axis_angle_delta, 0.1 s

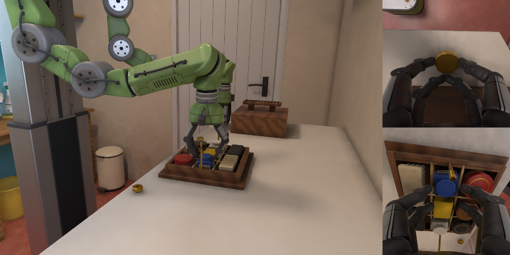R 536 -50 66, -2 10 -99, -98 -20 0, 48, tips 19 -32 146, 18 31 147, -18 32 146, -18 -31 146. L 446 470 26, 0 0 -100, 1 100 0, 36, tips 18 27 146, 18 -25 146, -18 -5 146, -18 5 146. Base. Camera 763 -740 333, -36 90 -26, 93 37 0

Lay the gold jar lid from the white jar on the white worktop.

right position: 0.0 0.0 0.0; gripper: 4.8; thumb: 0.0 0.1 0.0; index: 0.0 0.0 0.0; middle: 0.0 0.0 0.0; ring: 0.0 0.0 0.0
left position: 0.0 0.0 -0.2; gripper: 2.2; thumb: 0.0 -1.5 -0.5; index: 0.0 2.2 -0.7; middle: 0.0 2.3 -1.3; ring: 0.0 -2.2 -1.3
base: 0.0 0.0 0.0
